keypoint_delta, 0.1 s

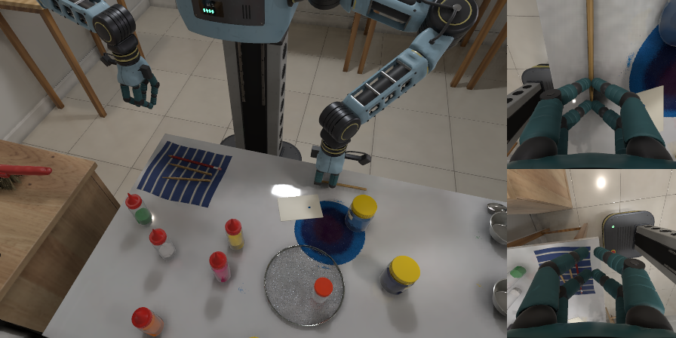R -321 585 672, 0 100 0, 39 0 92, 6, tips 19 -11 131, 19 11 131, -19 7 130, -19 -7 130. L 168 720 490, 0 100 0, -27 0 -96, 0, tips 19 7 131, 19 -8 131, -19 -6 130, -19 6 130. Base. Camera 735, -3 80 59, 100 4 0

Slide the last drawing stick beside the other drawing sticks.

R500500500500500499500500499i500501500m500499499r500501500 L463501505497499500497499500t500498499i500503499m500500500r500500500 B500500500
